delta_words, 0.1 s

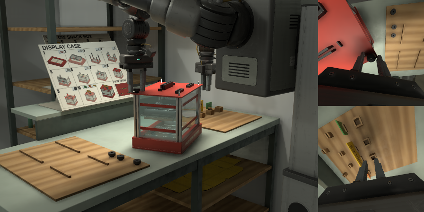R 226 307 1757, 0 100 0, 62 0 -78, 20. L -80 229 1306, 0 100 0, -89 0 -45, 35. Base. Camera 454, 0 22 98, 100 0 0

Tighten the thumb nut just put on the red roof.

R right 0 L right 1 down 1 tipaway 0 B500500500
